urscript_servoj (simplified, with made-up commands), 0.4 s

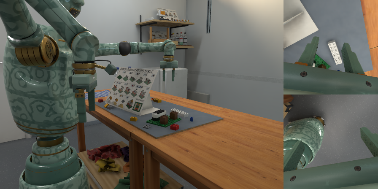R joints 13 137 -24 144 124 -50 46, 294 -373 205, 0 0 -100, 0 -100 0, 110. L joints 105 36 -93 49 -123 111 -116, 647 363 206, 0 -1 -100, 100 -5 0, 46. Torso joints 256. Base. Camera 455 -999 386, 1 98 -20, 100 -1 -1
right: servoj([0.2350, 2.3986, -0.4104, 2.5088, 2.1705, -0.8732, 0.8064])
right: rq_move(0)
left: servoj([1.8241, 0.6247, -1.6237, 0.8491, -2.1403, 1.9297, -2.0269])
left: rq_move(149)
set_torso([0.256])
set_base([0.000, 0.000, 0.0000])

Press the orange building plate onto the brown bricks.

right: servoj([0.2328, 2.3969, -0.4101, 2.5057, 2.1714, -0.8744, 0.8046])
left: servoj([1.8239, 0.6215, -1.6241, 0.8450, -2.1403, 1.9298, -2.0280])
set_base([-0.046, 0.085, -0.0736])
